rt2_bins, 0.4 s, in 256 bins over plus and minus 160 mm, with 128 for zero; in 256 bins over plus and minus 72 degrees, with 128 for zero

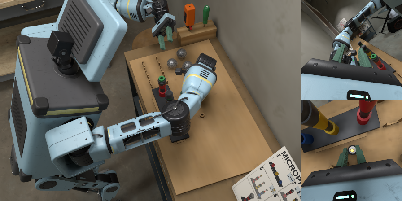R 539 -62 55, -39 7 -92, 19 98 -1, 24. L 516 71 275, -30 -95 0, -58 19 -79, 41. Base. Camera 144 -822 1291, 17 54 -83, 92 -38 -6

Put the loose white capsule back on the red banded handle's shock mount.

0 128 128 128 128 128 128 254 128 128 128 128 128 128 159 128 128 128
